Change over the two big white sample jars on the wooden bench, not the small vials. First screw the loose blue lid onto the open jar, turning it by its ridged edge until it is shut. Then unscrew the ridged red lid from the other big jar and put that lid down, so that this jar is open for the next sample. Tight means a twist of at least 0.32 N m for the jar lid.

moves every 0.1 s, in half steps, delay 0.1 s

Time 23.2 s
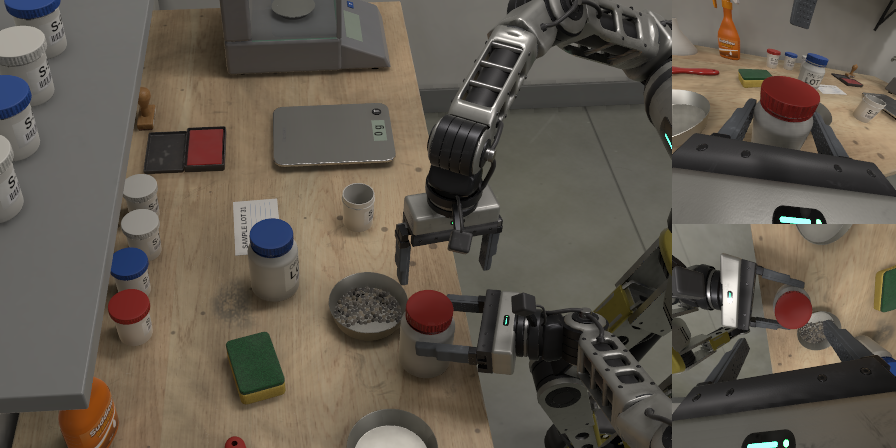C546 R535727445500600500403500477104e571667508 L529750441404515524524500597074e594711365

R495510496502500499494
R490524489502500499479
R484540483500500500500
R482550482498500501497
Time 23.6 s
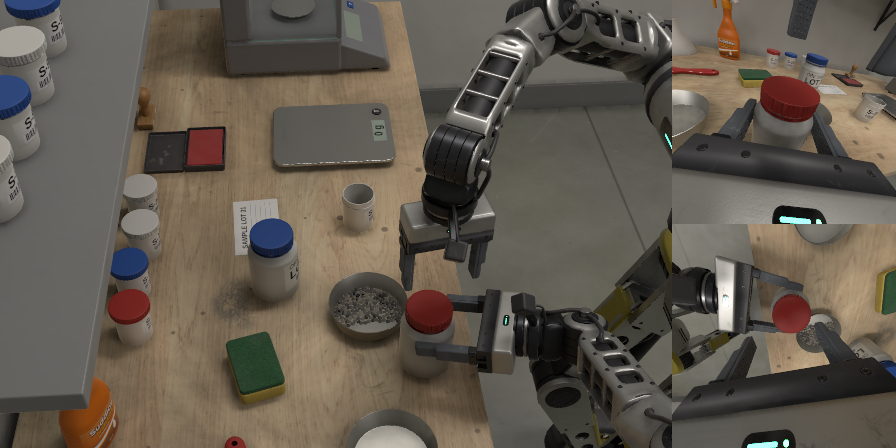C546 R534730444500600501403500477083e570669506 L529750441404515524524500597074e594711365

R485550488e486540487
R491544491500500500500e486538494
R495530496e488526499
R499518498e492514502
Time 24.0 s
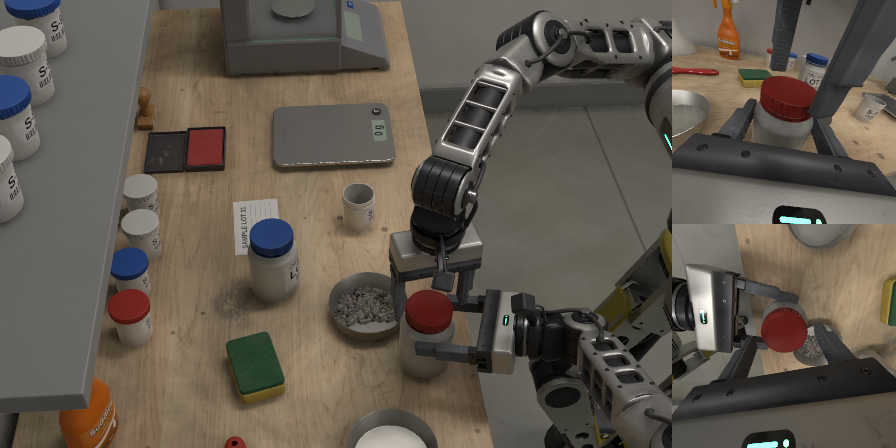C546 R531741441500600500403500477080e567679503 L529750441404516524524500597074e594711365

R501508502
R500504500500500500472
R500500500
hold
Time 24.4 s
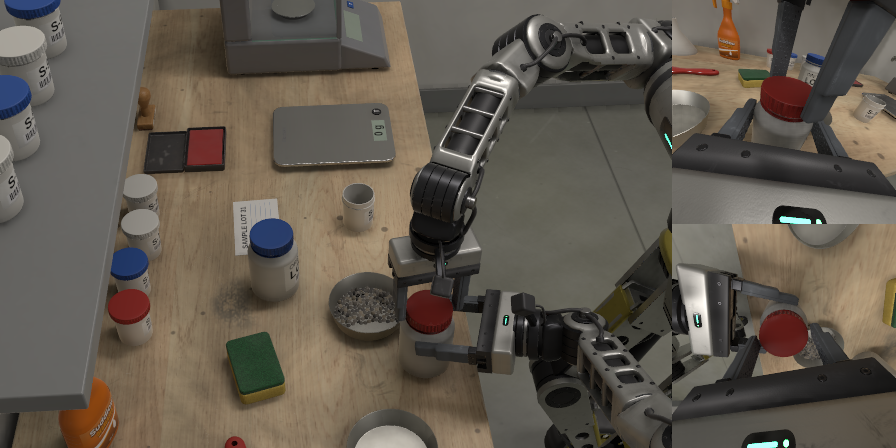C546 R531742441500600500403500477064e567680504 L529750441404515524524500597074e594711365

R500500500
R500500500500498500500
R500500500500486500500
R500500500500472500500
R501500502500444500500
